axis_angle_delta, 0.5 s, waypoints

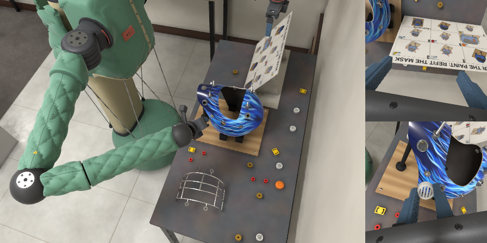R 576 -232 969, 6 76 -65, 71 43 56, 24. L 705 223 1141, 0 0 -100, 0 100 0, 110. Base. Camera 880 -822 2044, -30 44 -85, 90 43 -10

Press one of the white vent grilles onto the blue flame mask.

right position: -3.7 6.3 0.8; rotation: 0.73 0.54 -0.42 9.6; gripper: 0.0
left position: 0.0 0.0 0.0
base: 0.0 0.0 0.0
